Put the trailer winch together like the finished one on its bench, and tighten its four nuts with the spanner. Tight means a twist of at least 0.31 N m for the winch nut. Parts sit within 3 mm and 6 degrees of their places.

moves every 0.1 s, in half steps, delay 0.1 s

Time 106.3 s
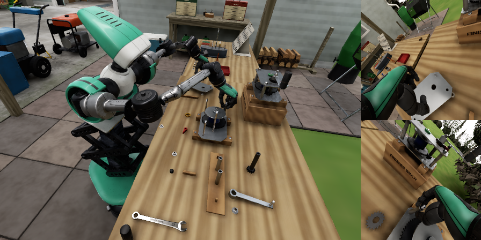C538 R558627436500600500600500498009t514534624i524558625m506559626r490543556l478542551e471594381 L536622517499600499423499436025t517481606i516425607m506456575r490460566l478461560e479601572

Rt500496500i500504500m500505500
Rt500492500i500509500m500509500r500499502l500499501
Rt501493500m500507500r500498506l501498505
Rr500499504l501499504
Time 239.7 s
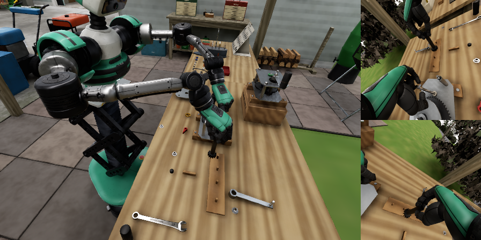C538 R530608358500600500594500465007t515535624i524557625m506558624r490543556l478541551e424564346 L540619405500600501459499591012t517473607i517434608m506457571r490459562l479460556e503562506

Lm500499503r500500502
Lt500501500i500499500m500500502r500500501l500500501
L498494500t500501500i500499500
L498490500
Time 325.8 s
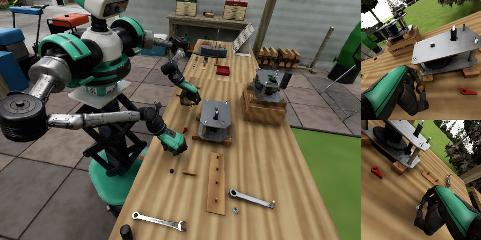C538 R496647374500600500599500484007t518531607i518561607m506545563r490543556l478542551e399578338 L515631441502598479401499485014t518474607i517434608m506455563r490457556l478459551e500586533

L511416484500518500500
L514424478500518500500
L525442462500518500500
L538460448500518500500e510478467
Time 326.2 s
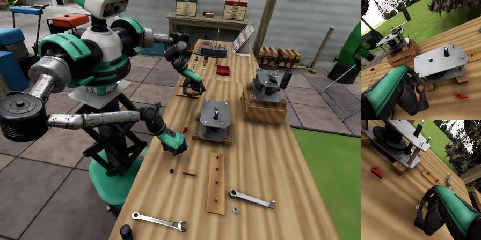C538 R496647374500600500599500484007t518531607i518561607m506545563r490543556l478542551e399578338 L517615438500598479400499498014t518474607i517434608m506455563r490457556l478459551e501579533

L546476437500518500500
L551482432500518500500
L552488428498518500500
L552492428498518500500
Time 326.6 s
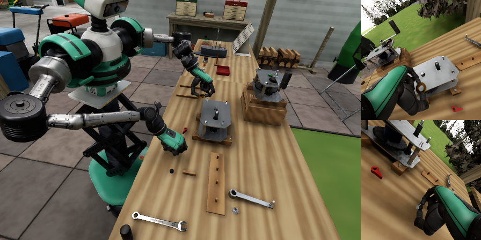C538 R496647374500600500599500484007t518531607i518561607m506545563r490543556l478542551e399578338 L527610424496598480401498511014t518474607i517434608m506455563r490457556l478459551e503576524

L550498430498516498500
L547502433498514498500e500494443
L539504442498512498500
L531504453498510498500
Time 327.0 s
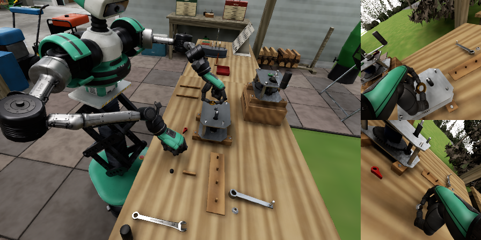C538 R496647374500600500599500484007t518531607i518561607m506545563r490543556l478542551e399578338 L537610410494598481403499523014t518474607i517434608m506455563r490457556l478459551e504575512

L520504469498508500500
L513504482
L507502493
L503502496500500498500
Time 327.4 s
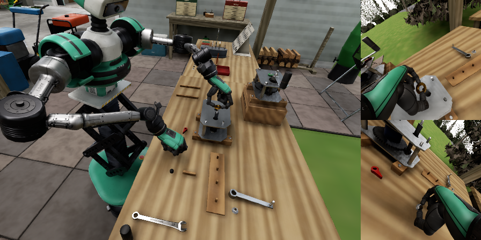C538 R496647374500600500599500484007t518531607i518561607m506545563r490543556l478542551e399578338 L541610404493598480404499527014t518474607i517434608m506455563r490457556l478459551e503575505

L500500500
hold
hold
hold
L500500500500500502500
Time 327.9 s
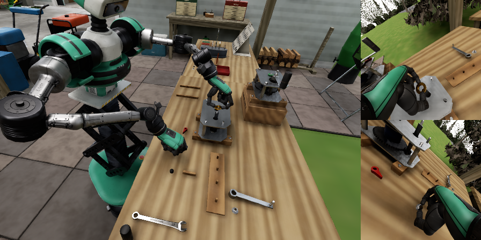C538 R496647374500600500599500484007t518531607i518561607m506545563r490543556l478542551e399578338 L541610404494598481404499527014t518474607i517434608m506455563r490457556l478459551e503575505

L500502500501500504500
L498502500502500509500
L498504502502500509500
L500504500502500509500
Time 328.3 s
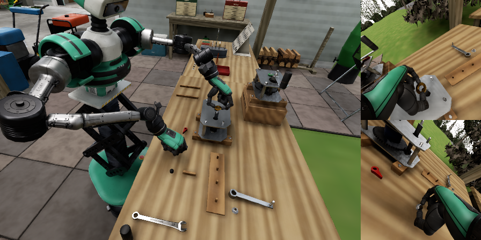C538 R496647374500600500599500484007t518531607i518561607m506545563r490543556l478542551e399578338 L540611404489598482404494527014t518474607i517434608m506455563r490457556l478459551e503575504

L500504500502500509500
L500506500503500507500
L500510502
L500510502
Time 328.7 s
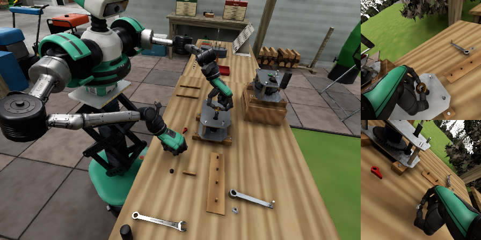C538 R496647374500600500599500484007t518531607i518561607m506545563r490543556l478542551e399578338 L540612404485597483404490527014t518474607i517434608m506455563r490457556l478459551e503575502

L500510502
L500510500
L500512500
L500510500
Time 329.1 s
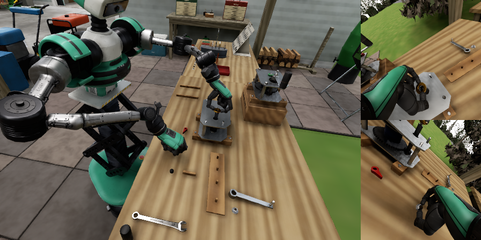C538 R496647374500600500599500484007t518531607i518561607m506545563r490543556l478542551e399578338 L540615404485597484404490527014t518474607i517434608m506455563r490457556l478459551e503576503

L498510500t498496498
L498510500
L498512500
Rt501506497i501495498 L500512502
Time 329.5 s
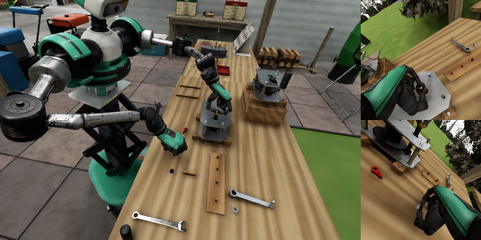C538 R496647374500600500599500484007t518531607i518561607m506545563r490543556l478542551e399578338 L540617404485597483404490527014t516474607i517434608m506455563r490457556l478459551e503578503

L500510502
L500510502
L500510502
L500512502
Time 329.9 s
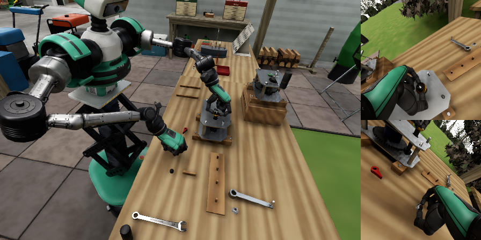C538 R496647374500600500599500484007t518531607i518561608m506545563r490543556l478542551e399578338 L540619404485597484404490527014t516474607i517434608m506455563r490457556l478459551e503579503

L500512502
L500512502
L500512502
L500512502t501496497
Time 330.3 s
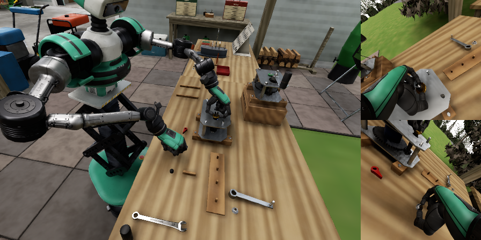C538 R496647374500600500599500484007t518531607i518561608m506545563r490543556l478542551e399578338 L540622404485597484404490527014t516474607i517434608m506455563r490457556l478459551e502580503

L500510502e500498500
L500510500
L500510500
L498510500
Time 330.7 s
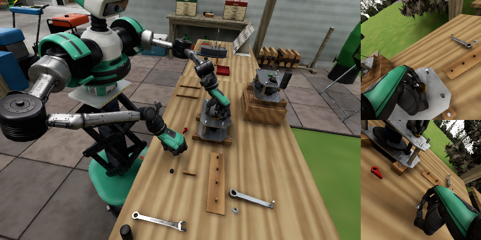C538 R496647374500600500599500484007t518531607i518561608m506545563r490543556l478542551e399578338 L540624404485597484404490527014t517474607i517434608m506455563r490457556l478459551e502580503

L500500500
hold
hold
L498500500
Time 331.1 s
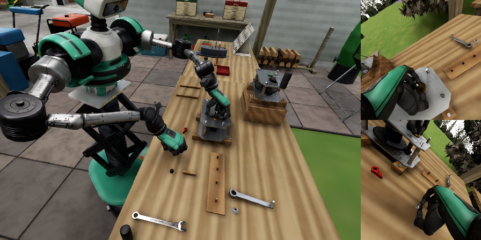C538 R496647374500600500599500484007t518531607i518561608m506545563r490543556l478542551e399578338 L541624404485597484404490527014t518473607i517434607m506455563r490457556l478459551e502580503

hold
hold
Lt499496498i501505499
Lt500498499i501502499
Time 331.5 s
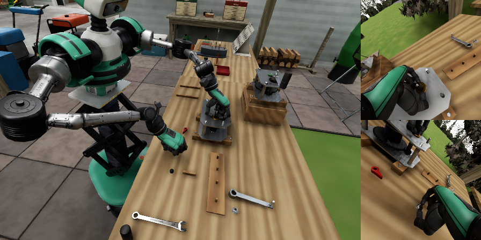C538 R496647374500600500599500484007t518531607i518561608m506545563r490543556l478542551e399578338 L540624404485597483404490527014t517473607i517434608m506455563r490457556l478459551e502580503

Lt500501500i499500500
Li499499500
Lt500502500i500498500
Lt500503500i500497500
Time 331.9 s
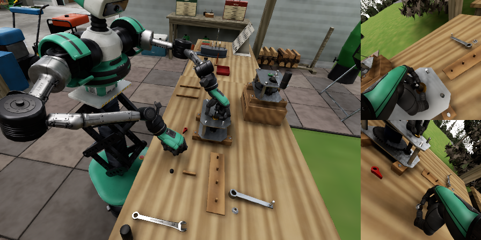C538 R496647374500600500599500484007t518531607i518561608m506545563r490543556l478542551e399578338 L540624404485597484404490527016t517475607i517433607m506455563r490457556l478459551e502580503

Li500497500
Li499497501
hold
L500498500t499502500i499495501m500501504r500501504l500501503
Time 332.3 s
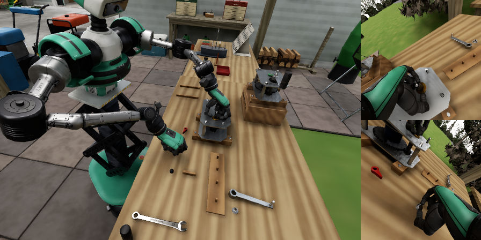C538 R496647374500600500599500484007t518531607i518561608m506545563r490543556l478542551e399578338 L540624404485597483404490527019t517477607i517430607m506455563r490457556l478459551e502580503

Lm500500506
Li499495500m500500506r500502507l501502506
Lm500500506l500501503
Lm500501505r500499503l500500502
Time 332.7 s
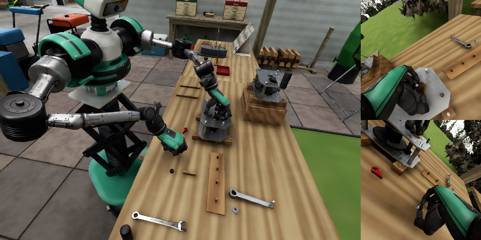C538 R496647374500600500599500484007t518531607i518561608m506545563r490543556l478542551e399578338 L540624404485597483404490527023t516479607i516426607m506456569r490459562l479461556e502580503

L500498500r500500502l500500502
L500496500499500496500i500500501m500500502r500500502
L500492500498500491500i500501501
L498492500496500489500i500502500r500501501l501500502
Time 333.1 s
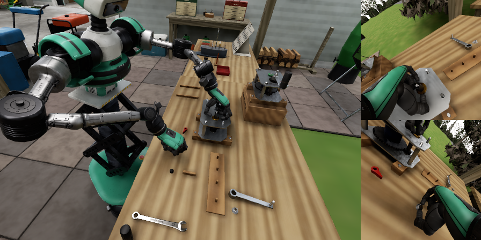C538 R496647374500600500599500484007t518531607i518561608m506545563r490543556l478542551e399578338 L540624404487598483404492527023t516479607i516425608m506457574r490459565l478461558e502580503

L498492500494500489500r500501501
L498494502496500491500
Li500501500
hold
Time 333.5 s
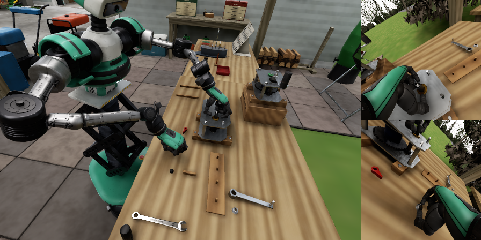C538 R496647374500600500599500484007t518531607i518561608m506545563r490543556l478542551e399578338 L540622404494598480404499527023t516479607i516427608m506456574r490460566l479461560e503581506

L500500500
Rt499506497 Lt500499500i500501500
Lt501495500i501505500
L502500502t501494500
Lt501491500i501505500
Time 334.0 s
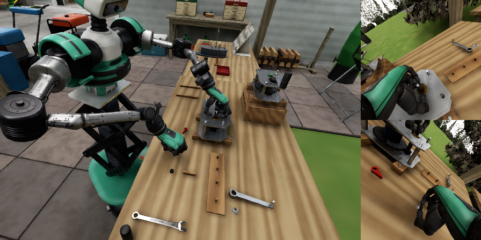C538 R496647374500600500599500484007t517531607i518561608m506545563r490543556l478542551e399578338 L540622404494598480404499527020t516478607i517429608m506456574r490460566l479461560e503581506

Rt501505497 Lt500498500i500505500
Rt501503498i501496499 Li500505500
Ri501497499m500500502r500499502l501499501 Lt500500499
Rt500502499i500497499m500499503r500499503l501499502 Lt500498500
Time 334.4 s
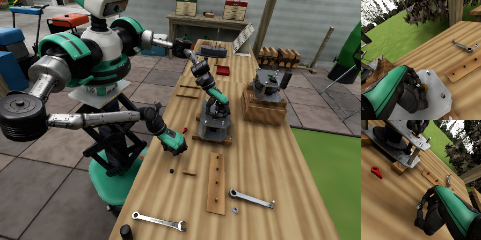C538 R496647374500600500599500484007t517531607i518562608m506545563r490543556l478542551e399578338 L541622404494598480404499527011t517472607i518436608m506457574r490460566l479461560e503581506

Rr500499503 Lt500498500
Rm500500502l500499502 Lt501498499i501503499m500500499r500500499l500500499
Lt500498500i500501500m500500501r500499500l500501500
Lt500498499i500502499m500500499r500500499l500500499
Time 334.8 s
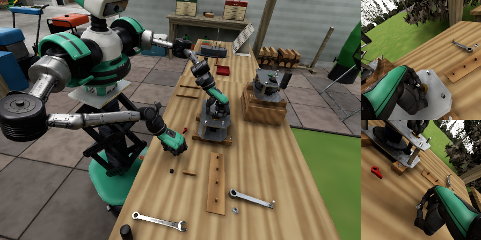C538 R496647374500600500599500484006t517531607i518562608m506544567r490542559l478540554e399578338 L541622405494598480404499527007t517469606i518438608m506457574r490460566l479461559e503581506

Lt500499500i500499500m500500501r500500501l500500501
Li500499500
L500502502
L500504502
L500504500
L498504500
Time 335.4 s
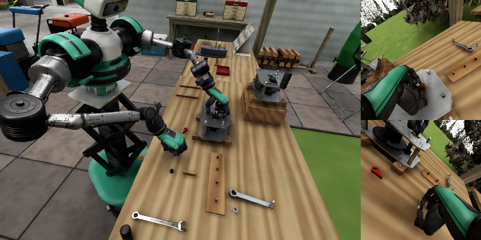C538 R496647374500600500599500484006t517531607i518562608m506544567r490542559l478540554e399578338 L541623405494598480404499527006t518468606i518438608m506457575r490460566l479461560e503581506

L498504500
L500504500
L500504500
hold
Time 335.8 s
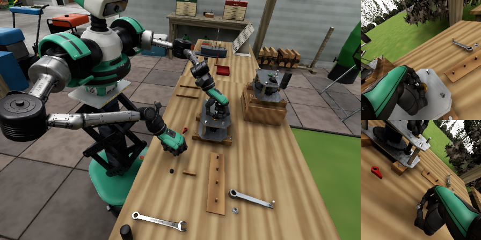C538 R496647374500600500599500484006t517531607i518562608m506544567r490542559l478540554e399578338 L541623405494598480404499527006t518468606i518438608m506457575r490460566l479461560e503581506

L500506500t500501501
hold
L500506500
L500508500
hold
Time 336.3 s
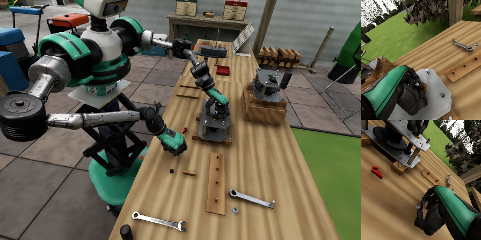C538 R496647374500600500599500484006t517531607i518562608m506544567r490542559l478540554e399578338 L541624405494598480404499527006t518468606i518438607m506457575r490460566l479461560e503581506

L500510500t499501502i499500501
hold
L500500500t499502502
hold
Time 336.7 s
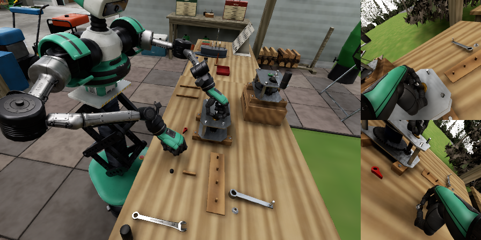C538 R496647374500600500599500484006t517531607i518562608m506544567r490542559l478540554e399578338 L541624404494598480404500527006t518468606i518438608m506457575r490460566l479461560e503581506

hold
Lt500501502
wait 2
Lt500502501i500500499
L500500500
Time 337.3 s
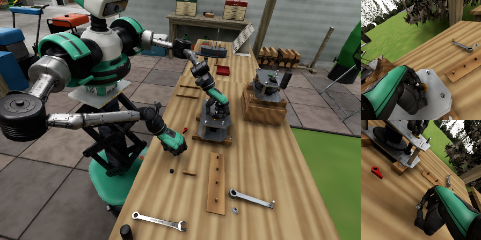C538 R496647374500600500599500484006t517531607i518562608m506544567r490542559l478540554e399578338 L541623404494598480404499527006t517468607i518437608m506457575r490460566l479461560e503581506

L498496500t500504501i500498500
L498488500i500498500
L500476500t500504500i500497500
L500466500t500502499i500497500
L500458502
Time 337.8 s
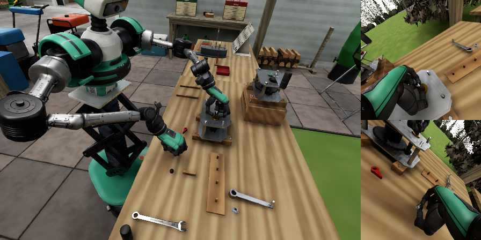C538 R496647374500600500599500484006t517531607i518562608m506544567r490542559l478540554e399578338 L541621404493598480404499527011t517472608i518435608m506457575r490460566l479461560e503580506

L499452504t499504499i499495500
L501452508t499502500i499498500
R500498500 L503462519t499504500i499496500
R500494502 L504474533500498500500
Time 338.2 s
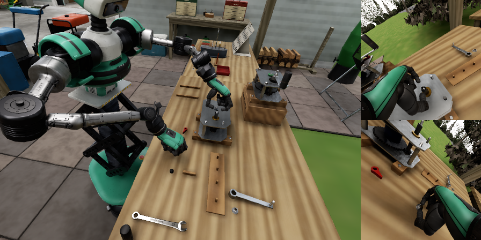C538 R496647374500600500599500484006t517531607i518562608m506544567r490542559l478540554e399578338 L541612405494598480404499527017t517476607i517431608m506457575r490460566l479461560e503577506

R502488502500502500500 L503490547t500503500i500497500
R503484505 L504500556500496500500e501496551
R505478505500504500500 L505504562t500502500i500498500
R505472505500504500500 L505502562t500502500i500498500
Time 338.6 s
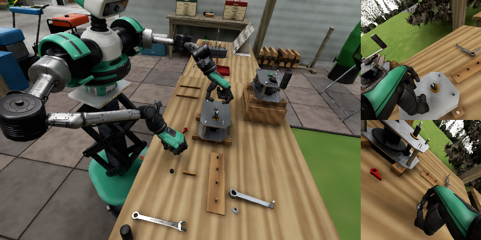C538 R496645375500600500599500484006t517531607i518562608m506544567r490542559l478540554e399577338 L541609414494598480403500526021t516478607i517428608m506457575r490460566l479461560e504576514

R507466505500504500500 L505506562502498502500t500502500
R509460506500504500500 L507504560502496500500t500502500i500498500
R509456508500506500500 L507504560
R509454508500508500500 L505504560500498500500t499502500i499498500
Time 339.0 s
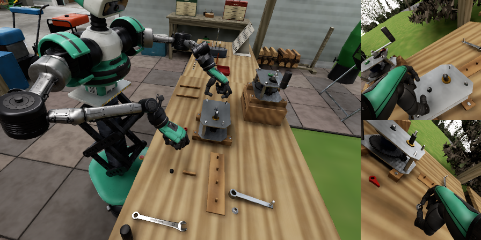C538 R498639376500600500598500481006t517531607i518562608m506544567r490542559l478540554e400575338 L543610426495598480403499524025t517481607i517425608m506457575r490460566l479461560e502577526

R511450508500508500500 L503504562500496502500
R511448508500506500500 L503504562t500502500i500498500e486496554
R511450508500506500500 L505504562
R511452508500508502500 L505504560500498500500t500502501i500498500
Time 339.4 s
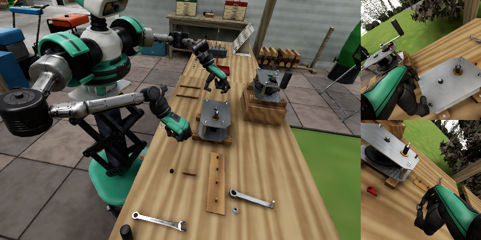C538 R500628377500600500597500475006t517531607i518562608m506544567r490542559l478540554e404573338 L544611441495598480402499521028t516483607i516423608m506457575r490460566l479461560e499577540

R516456511500508500500 L506506558500496500500
R520464514500508500500 L504512554
R523474518500508500500 L503522541502498500500
R529480522500508500500 L503534529
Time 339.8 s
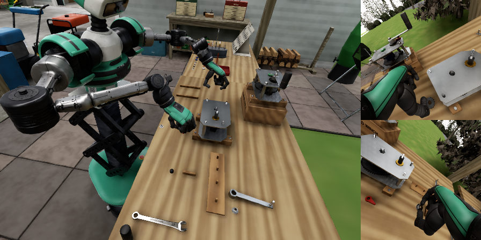C538 R503619380500600500595500470006t517531607i518562608m506544567r490542559l478540554e410571340 L545613452495598479402499519031t516484608i516422608m506457575r490460566l479461560e495578549

R536488525500508500500e548488515 L501546514
R540496526500508500500 L501556506
R542500528498508500500 L498560502
R542504528498510500500 L498562502
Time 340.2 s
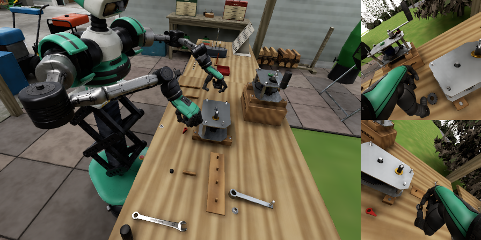C538 R511617385500600500593500464006t517531607i518562608m506544567r490542559l478540554e420569343 L545623455495598480402499519031t516485608i516421608m506457575r490460566l479461560e493581551

R542502528500510500500 L498560502
R540502528500510500500 L500560502e496514501
R538502527500508500500 L498558502
R534502525500508498500 L498556500
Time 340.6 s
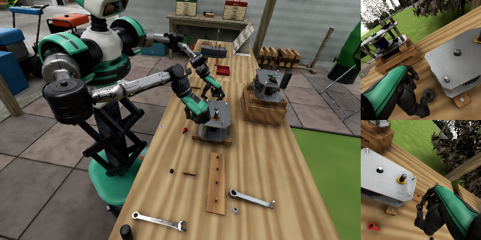C538 R519618391499600500591500458006t517531607i518562608m506544567r490542559l478540554e431569349 L545635455495598480402499519031t516485608i516421608m506457575r490460566l479461560e492585551

R529502522500506498500 L498552500
R525502519500506498500 L498544502
R520500514 L498534502
R514500511500504500500 L500528502
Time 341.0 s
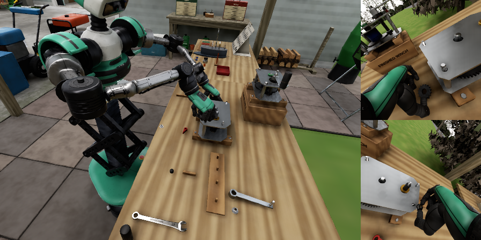C538 R525619395500600500589500454006t517531607i518562608m506544567r490542559l478540554e436570353 L544646455495598480402499519031t516485608i516421608m506457575r490460566l479461560e492588550

R511498506 L500518500
R507500505 L500512500
hold
hold
